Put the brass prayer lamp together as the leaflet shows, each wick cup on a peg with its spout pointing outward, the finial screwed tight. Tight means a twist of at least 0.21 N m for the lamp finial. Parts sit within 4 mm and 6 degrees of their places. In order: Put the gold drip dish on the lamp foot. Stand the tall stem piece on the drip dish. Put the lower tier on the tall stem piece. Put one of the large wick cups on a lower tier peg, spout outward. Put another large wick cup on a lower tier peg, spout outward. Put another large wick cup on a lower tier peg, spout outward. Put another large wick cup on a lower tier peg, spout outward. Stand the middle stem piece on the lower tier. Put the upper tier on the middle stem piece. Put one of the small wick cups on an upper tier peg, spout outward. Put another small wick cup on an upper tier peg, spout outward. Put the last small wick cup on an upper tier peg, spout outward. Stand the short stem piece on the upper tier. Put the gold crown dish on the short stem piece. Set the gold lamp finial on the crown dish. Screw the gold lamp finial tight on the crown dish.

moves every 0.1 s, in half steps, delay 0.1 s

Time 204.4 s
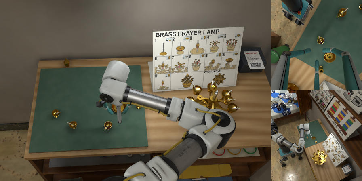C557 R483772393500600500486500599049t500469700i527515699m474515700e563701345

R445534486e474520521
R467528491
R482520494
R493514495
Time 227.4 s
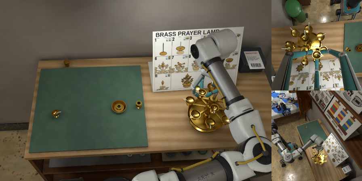C557 R571745408500600500414500551029t500479699i518510699m482510699e581686317

R497508497t500501500i497499499
hold
Rt500502499i496498498m504498499
R497498497t500503499
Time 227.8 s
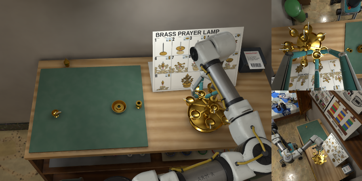C557 R571747408500600500414500551029t500479699i518511699m482510699e582686316

hold
Rt500505499i493496498m507497498
Rt500506499i491495498m509495498
Ri490494497m509495497
Ri491495498
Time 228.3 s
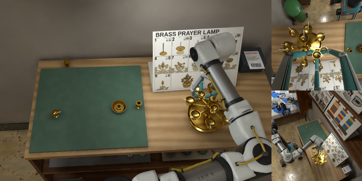C557 R571747408500600500414500551028t500480699i518510699m483510699e582686316

Rt500504499i493496498m506497498
Rt500502499i497498499m503499499
R499494498t500501500i499500500m500500501
Rt500499500i501501500m499500500
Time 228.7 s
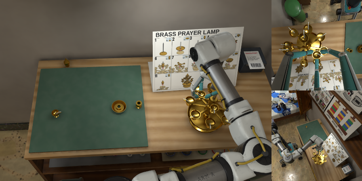C557 R571747408500600500414500551028t500479699i518510699m483510699e582686316

Rt500498500i501501500m499501500
Rt500498500i502501500m498501500
Rt500497500i502501500
Rt500495500i505502500m495503500
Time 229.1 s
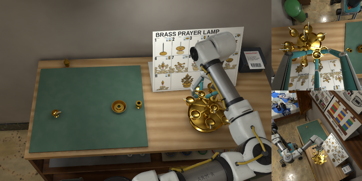C557 R571747408500600500414500551033t500477699i520512699m481511699e581686316

Ri504502500
Rt500497500
hold
R497494497m499500500
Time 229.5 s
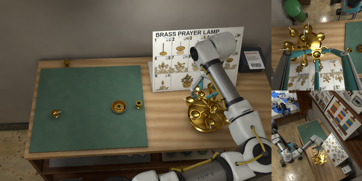C557 R571747408500600500414500551043t500472699i524514699m476514699e581686316

R497482497
R495466497
R479456496
R456456497e496490514
R419472496e494492518
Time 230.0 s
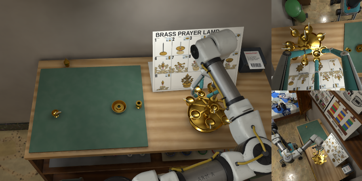C557 R570743408500600500414500551043t500472699i524514699m476514699e581685317

R388490498
R365510496
R357522495498498501500
R354530495
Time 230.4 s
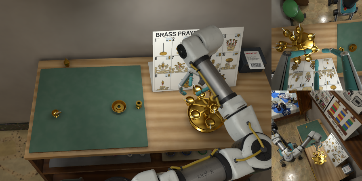C557 R556741407501600500414500551043t500472699i524514699m476514699e580685320

R354532495t500497500i502502500m498502500
R354532495
R354532495501498502500e470516555
R354532495e467514558
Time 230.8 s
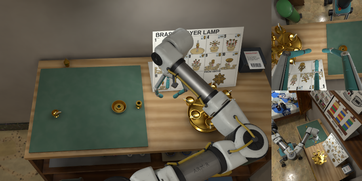C557 R533746407500600500414501550047t500470699i526515699m474515699e577687328

R353534493e461516563
R353534493e455520568
R354534495500498500500e449526570
R354534495e441526574
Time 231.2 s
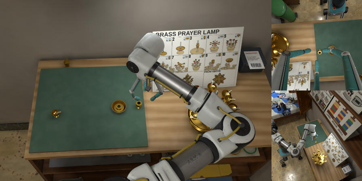C557 R510752406500600500413500550049t500469699i526516699m474516699e570690338

R354534495e434528574
R354534495e428528574
R354534495501498502500e423528573
R354534495e414530572
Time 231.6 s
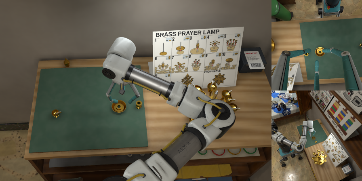C557 R488757406501600500413501549049t500469699i526516699m474516699e559694351

R354532495e413526568
R354532495
R354532495501498502500
R354534495
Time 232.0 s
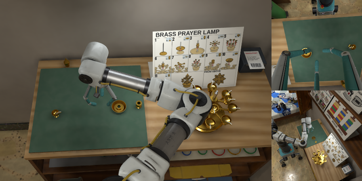C557 R465763406500600500413500548049t500469699i526516699m474516699e545698363

R354534495
R354534495
R356534494
R358534494
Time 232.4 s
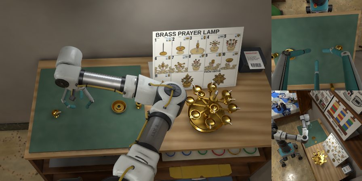C557 R442769405500600500412500548049t500469699i526516699m474516699e527703372

R367534495e385518526
R388532496
R414530495
R443526497
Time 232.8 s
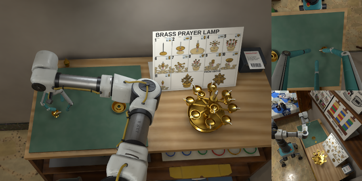C557 R421775405500600500412500548049t500469699i526516699m474516699e508706376

R466524497
R485518497
R493514498
R496508498500500500500
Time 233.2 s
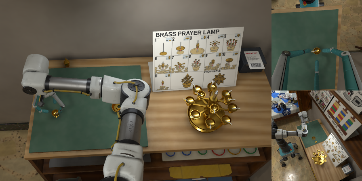C557 R414779404500600500412500548049t500469699i526516699m474516699e501708377

hold
hold
hold
hold
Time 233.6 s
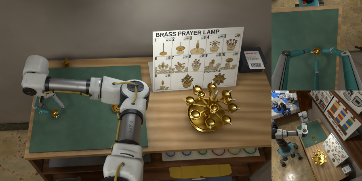C557 R413780404500600500412500548049t500469699i526516699m474516699e501709377

hold
hold
R502498499
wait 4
R497510497
R497524497
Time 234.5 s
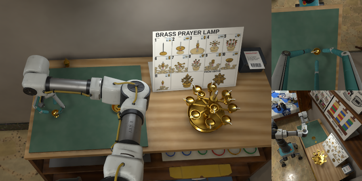C557 R414780404500600500412500548049t500469699i526516699m474516699e501709377

R497538497
R499542498t500502500i498499500m502498500
R499536498t500508500i496497500m504497500
R499526498t500504500
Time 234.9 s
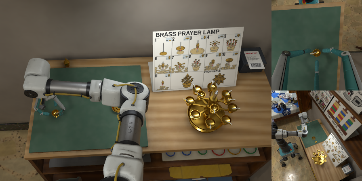C557 R413785404500600500412500548048t500469699i526516699m474515699e501711376

R497516497t500504500i496498500m504498500
Rt500504500i496498500m504498500
Ri496498500m504498500
R499498498t500507498i491494497m509495497
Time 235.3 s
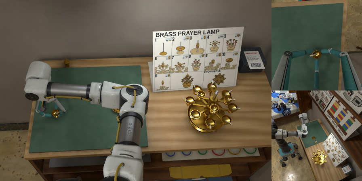C557 R413789404500600500412500548035t500476699i521512699m479512699e501713375

Rt500501500i499499500m501499500
R499496498t500504499i496497499m505497499
R499492498t500508498i491495497m510494497
R499484498t500510497i488493496m513493496
